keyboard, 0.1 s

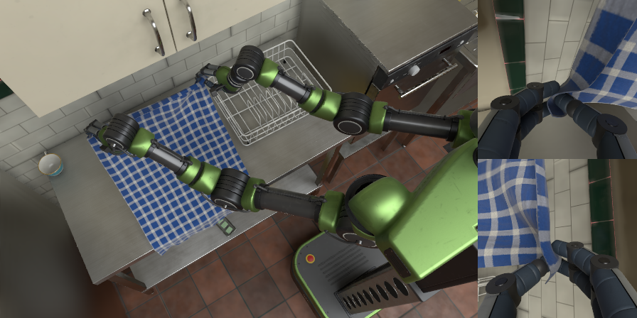R -148 1055 767, -78 44 44, -29 -88 37, 0, tips 0 -6 145, 12 2 147, -12 2 147. L -477 1056 569, -75 43 49, 30 90 -33, 0, tips 0 5 145, 12 -6 148, -12 -5 147. Camera 2360, -2 91 41, 100 3 0

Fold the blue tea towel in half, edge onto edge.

-
